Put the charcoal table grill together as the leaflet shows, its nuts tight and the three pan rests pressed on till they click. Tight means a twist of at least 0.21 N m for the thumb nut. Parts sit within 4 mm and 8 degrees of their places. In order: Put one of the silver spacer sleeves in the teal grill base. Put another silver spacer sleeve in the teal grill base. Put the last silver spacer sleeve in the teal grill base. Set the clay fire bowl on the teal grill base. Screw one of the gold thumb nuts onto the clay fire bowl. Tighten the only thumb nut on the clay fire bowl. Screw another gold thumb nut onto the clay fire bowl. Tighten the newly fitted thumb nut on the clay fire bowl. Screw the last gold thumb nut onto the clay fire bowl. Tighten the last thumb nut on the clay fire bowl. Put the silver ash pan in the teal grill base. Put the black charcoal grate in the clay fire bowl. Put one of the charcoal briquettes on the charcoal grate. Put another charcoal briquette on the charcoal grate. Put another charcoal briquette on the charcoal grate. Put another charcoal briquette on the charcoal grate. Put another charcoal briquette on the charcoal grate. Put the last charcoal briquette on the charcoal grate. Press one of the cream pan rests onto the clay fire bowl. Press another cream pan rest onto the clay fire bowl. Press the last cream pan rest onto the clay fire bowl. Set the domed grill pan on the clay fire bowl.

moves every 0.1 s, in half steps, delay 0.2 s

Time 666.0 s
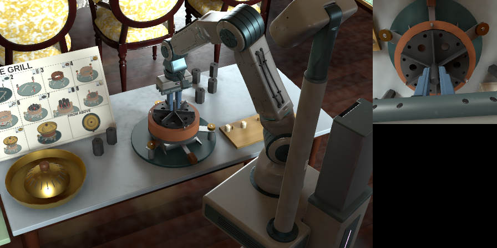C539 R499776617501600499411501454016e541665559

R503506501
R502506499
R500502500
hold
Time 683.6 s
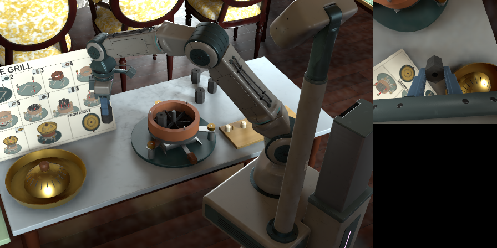C539 R448764598501600500499500400032e522677559

R603500518502504499500
R601500517502504499500
R599498515499504498500
R599500515499504498500
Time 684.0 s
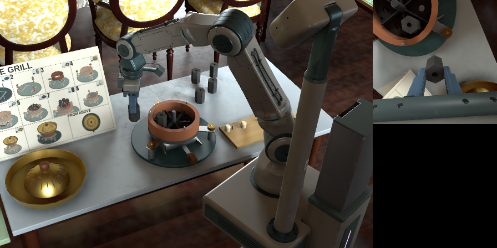C539 R470764601501600500496500400032e537667559

R598506516
R588518513500502500500
R560540509
R528558506
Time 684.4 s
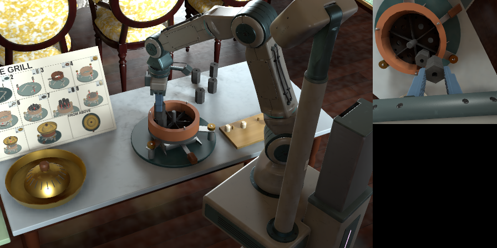C539 R490764604501600500494500400032e551661559

R507552503
R501534502
R502514499
hold
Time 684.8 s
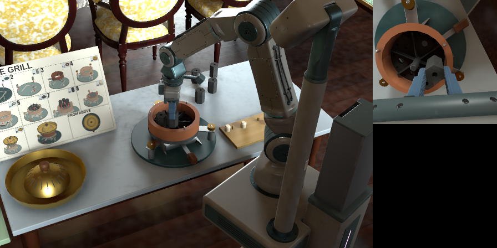C539 R498774606501600500493500400032e551662561

hold
hold
R500504500
R500510500502500499500
R500516500
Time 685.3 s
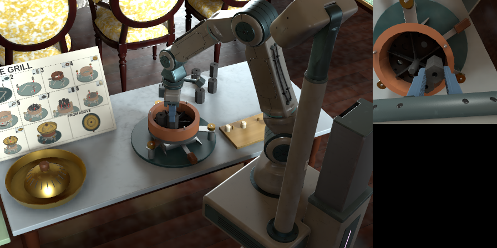C539 R499776606501600500493500400032e550662561

R501518502
R499518503
R499514503
R500510500e488504496
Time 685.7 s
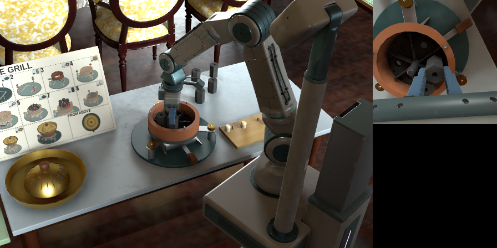C539 R499779606501600501493501400032e548663561

R500506500
R500504500
hold
R502500499
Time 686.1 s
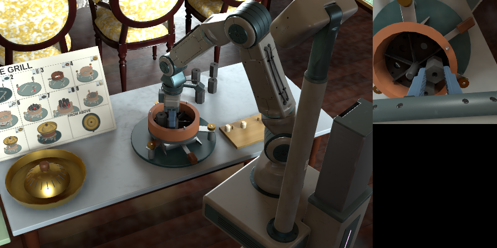C539 R499781606501600501493501400032e545664561

hold
hold
hold
R500500500500500500514
